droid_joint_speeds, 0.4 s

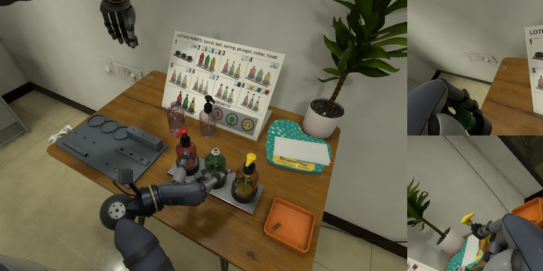R joints 6 -1 -58 111 -86 -103 152, 446 -74 158, 99 -10 -9, -10 -100 0, 71, tips 15 -12 123, 16 105 124, 6 43 79, -10 40 66, -21 39 60. L joints 116 31 -104 78 75 -94 87, 650 234 333, 0 0 -100, -71 -71 0, 21, tips 15 -29 124, 21 -66 125, 4 -63 125, -12 -59 122, -27 -62 109. Torso joints 622. Base. Camera 136 -197 604, 64 27 -72, 37 -93 -1

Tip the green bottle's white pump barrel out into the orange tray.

[0.01, 0.00, 0.01, -0.01, 0.01, 0.01, 0.00, 0.43, 0.000, 0.031, 0.001, 0.000, -0.034, 0.003, 0.000, 0.001, -0.004, 0.000, 0.000, 0.000, 0.000, 0.000, 0.000, 0.00, 0.00, 0.00, 0.00, 0.00, 0.00, 0.00, 0.94, 0.000, 0.000, 0.000, 0.000, 0.000, 0.000, 0.000, 0.000, 0.000, 0.000, 0.000, 0.000, 0.000, 0.000, 0.000, 0.000, 0.000, 0.000, 0.000]
